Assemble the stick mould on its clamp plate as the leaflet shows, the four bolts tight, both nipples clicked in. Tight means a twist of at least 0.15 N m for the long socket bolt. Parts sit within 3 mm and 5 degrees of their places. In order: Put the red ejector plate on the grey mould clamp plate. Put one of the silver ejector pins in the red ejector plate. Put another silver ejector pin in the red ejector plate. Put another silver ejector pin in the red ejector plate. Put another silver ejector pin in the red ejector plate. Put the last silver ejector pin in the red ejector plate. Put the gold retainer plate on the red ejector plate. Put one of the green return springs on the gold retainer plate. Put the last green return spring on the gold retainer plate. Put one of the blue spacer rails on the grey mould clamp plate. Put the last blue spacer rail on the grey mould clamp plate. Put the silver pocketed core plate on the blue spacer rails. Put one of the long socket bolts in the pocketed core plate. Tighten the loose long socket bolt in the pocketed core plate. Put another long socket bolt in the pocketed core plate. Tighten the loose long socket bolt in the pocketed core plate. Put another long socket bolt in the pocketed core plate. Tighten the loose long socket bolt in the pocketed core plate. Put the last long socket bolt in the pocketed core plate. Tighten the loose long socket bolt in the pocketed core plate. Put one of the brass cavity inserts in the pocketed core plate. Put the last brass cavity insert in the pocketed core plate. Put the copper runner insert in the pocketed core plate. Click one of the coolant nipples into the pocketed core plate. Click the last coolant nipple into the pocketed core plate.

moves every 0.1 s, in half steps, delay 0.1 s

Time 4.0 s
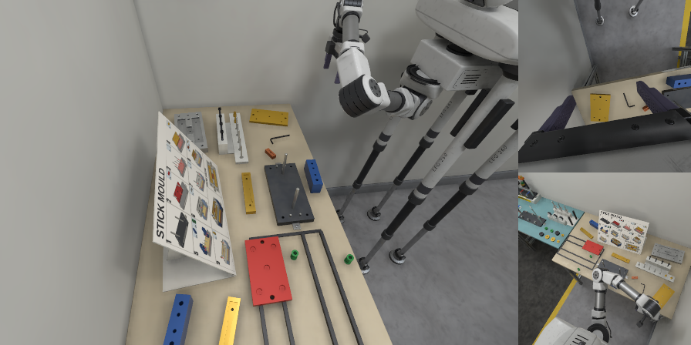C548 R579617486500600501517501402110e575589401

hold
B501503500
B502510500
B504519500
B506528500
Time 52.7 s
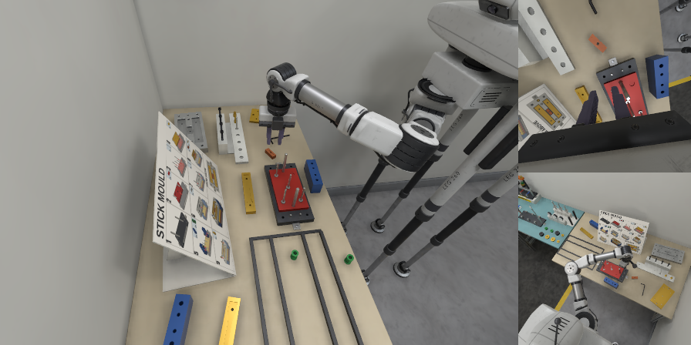C548 R518642418500600500600500502026e587592359

R421504626499492502500
R424502625502492501500
R424504625501492502500
R425504621501490502500
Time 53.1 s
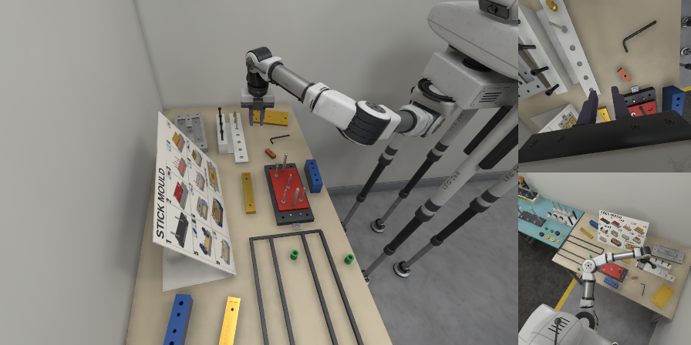C548 R503643443500600500600500508026e569593382

R425506619499492502500
R432516608499492502500
R442530594499492502500
R459546562
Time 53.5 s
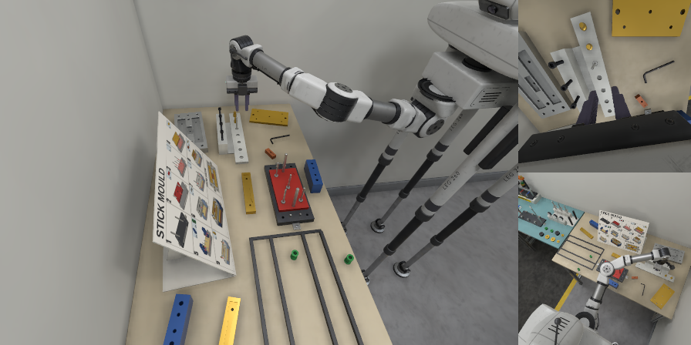C548 R490646465500600500599500514026e559597407

R475554531499496502500
R490546508
R496528501
R498514499
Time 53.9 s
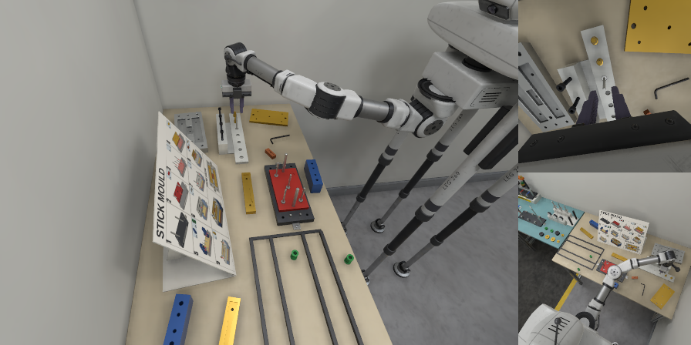C548 R487654470500600499599501516026e557601413

R500506500
hold
hold
hold
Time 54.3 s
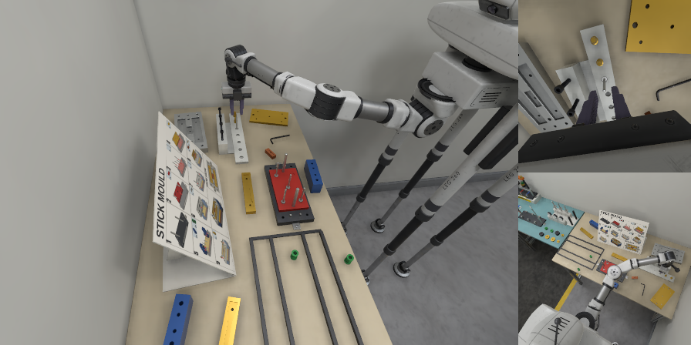C548 R487655470499600499599501516026e557602412

R499508498
R499520496
R499536496
R501544496502500499500
R501536498
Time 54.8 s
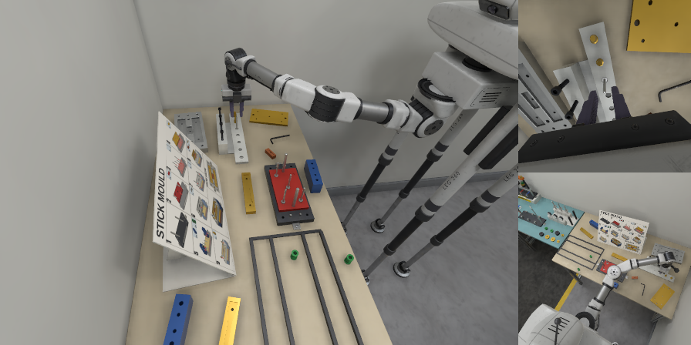C548 R486660469499600499599501516026e556605411

R500522500500500500474
R501510502
R500506500
hold
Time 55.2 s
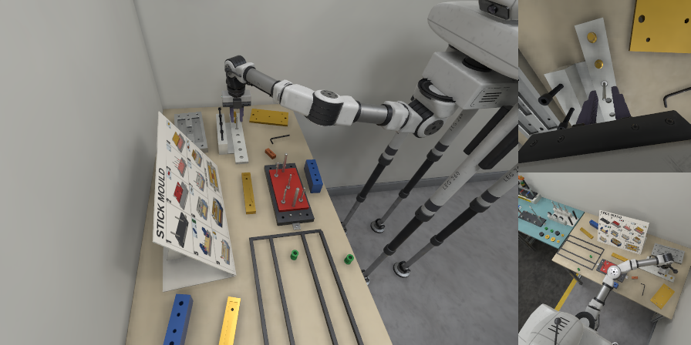C548 R487664469500600500599500516026e556606411

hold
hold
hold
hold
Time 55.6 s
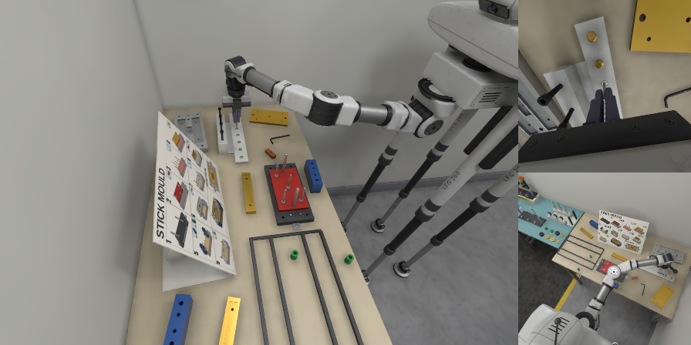C548 R486664469500600500599500516004e556606411

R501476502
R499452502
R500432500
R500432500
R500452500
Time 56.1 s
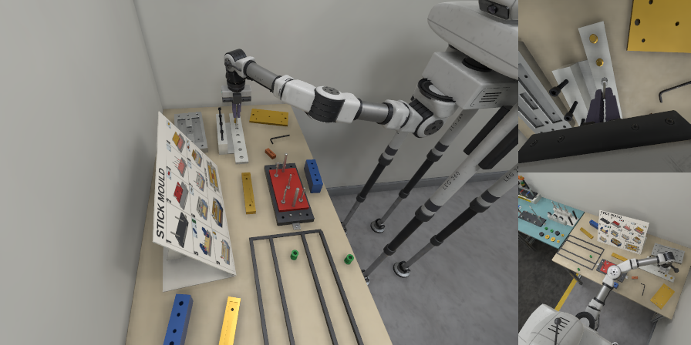C548 R486655469499600500599501516006e557601412

hold
hold
hold
hold
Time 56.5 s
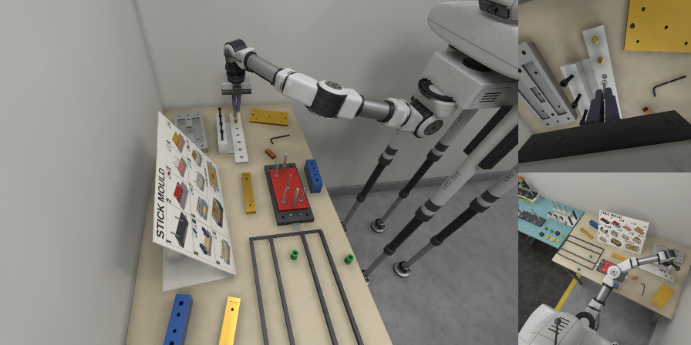C548 R486650469500600500599500516004e557600412

R500486500500498500500
R502470499
R517450490500496500500
R535440478500494500500
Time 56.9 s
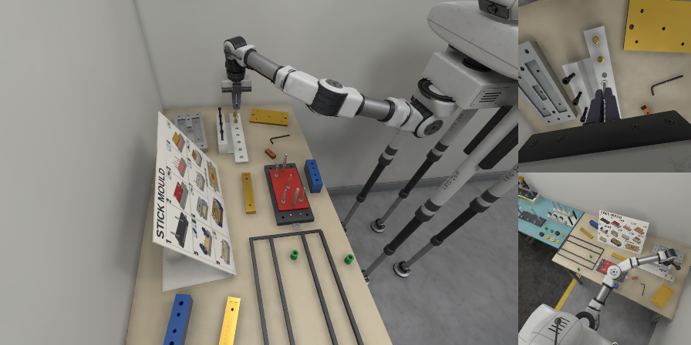C548 R487645469500600500599500517004e558597412

R566446455500492500500
R591462437500492500500
R613480426501492498500
R619490424501490498500
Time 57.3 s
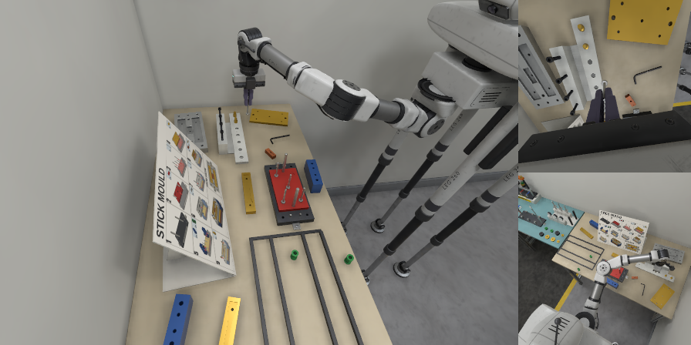C548 R504637457498600500597502522004e566590391

R614498421501490498500
R604500414501490498500
R589502399501490496500
R575502388501490496500
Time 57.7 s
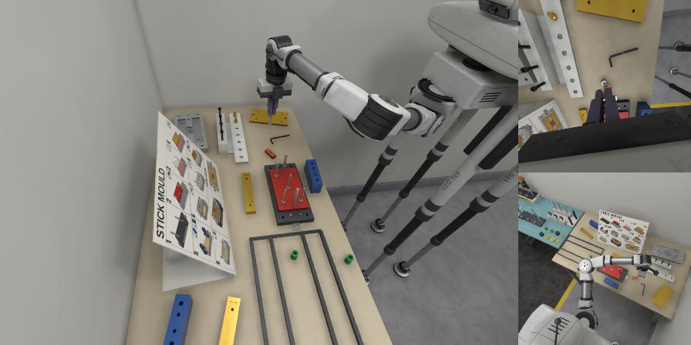C548 R524637440498600500596502529004e581587369

R562502376501490498500
R553504371499490498500
R546512372499490498500
R540522380501492498500
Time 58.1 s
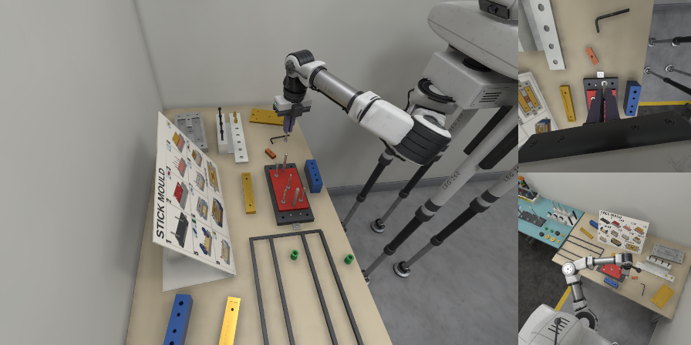C548 R536638415499600500593501536004e600588351

R532542403500492500500
R523558429498492499500
R512566462
R504560485500496500500e508536486
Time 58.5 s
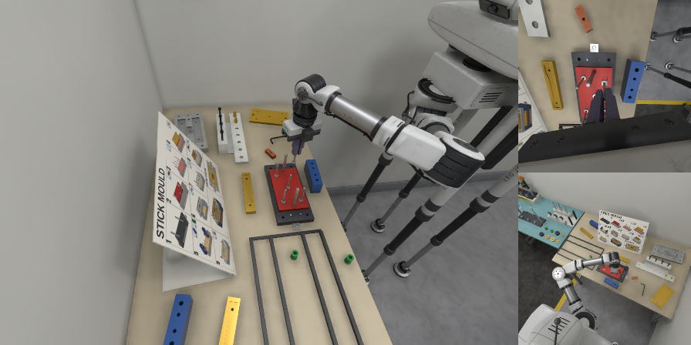C548 R541648400500600500592500540004e611594343

R501544496
R500528500
R499512502
R499506502
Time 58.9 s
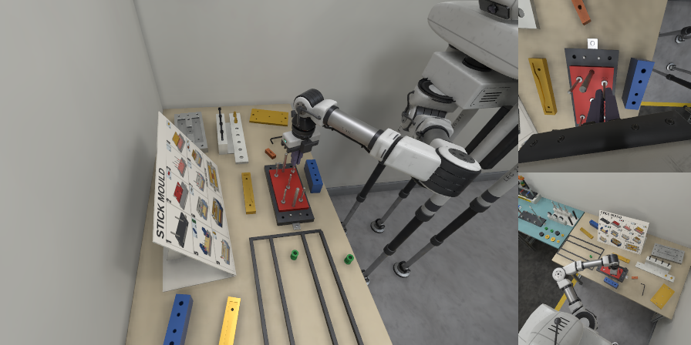C548 R541655400499600500591501541004e611598342

hold
hold
hold
R500506500
R500514500
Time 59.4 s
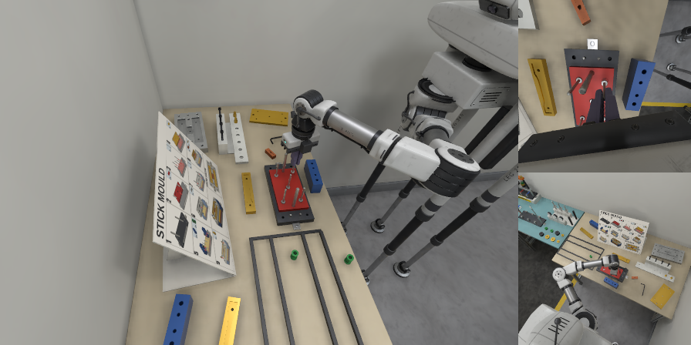C548 R541655400499600500591501541004e611599342

R502518501
R502516501
R500510500
hold
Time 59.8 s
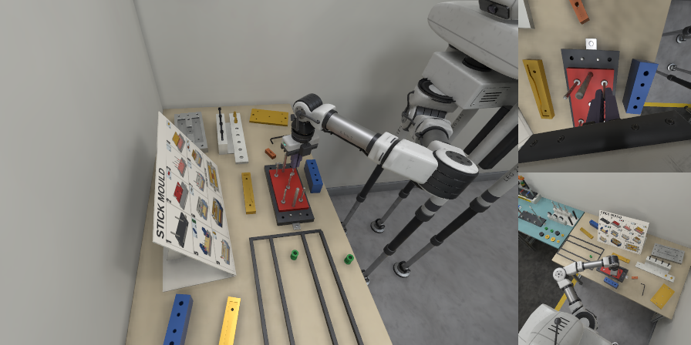C548 R541658400499600500591501541004e611600342

hold
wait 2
R500502500500500500514
R500500500
hold
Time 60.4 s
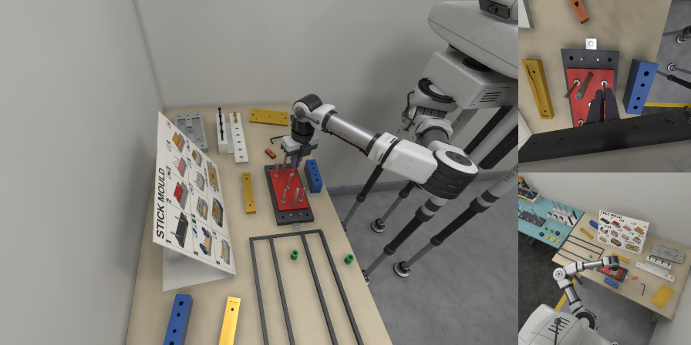C548 R541658400500600500591500541014e611600342

hold
hold
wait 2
R500484500
R499468502
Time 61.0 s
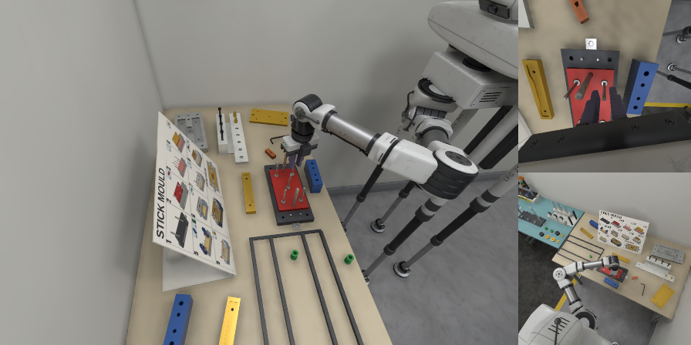C548 R541657400500600500591500541018e611600342

R498448506500496500500
R495438517500492500500
R490444553500482500500
R484460593500474500540
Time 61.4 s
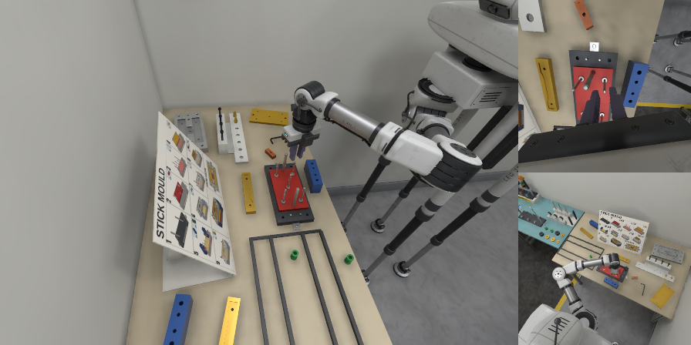C548 R540646404499600500589501547018e608593345

R477478624500466500540
R472490635500464500540
R469496641500462500540e396496580
R470500643500462500540e396510586
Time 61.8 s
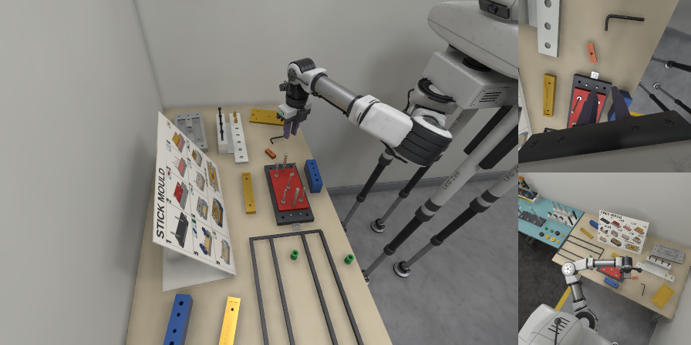C548 R535643430500600499575501566040e590588358

R470502643500462500540e405504595
R471500641500462500540
R473500642502462501540
R477504643501462502527e427518613
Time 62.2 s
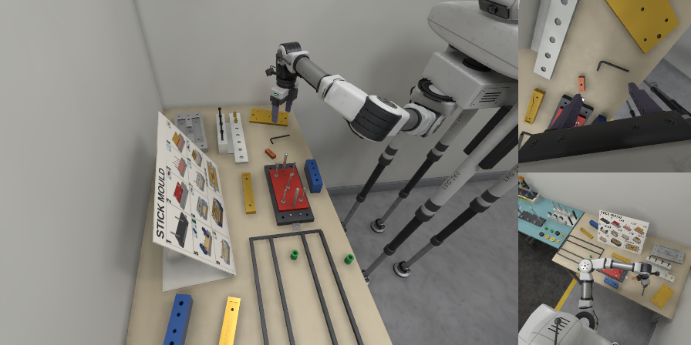C548 R529643458501600499555500584097e573587379

R475506640501462502500e434526617
R476512638502464501500e445520620
R475528624500466500500e460514613
R479548604499468502500
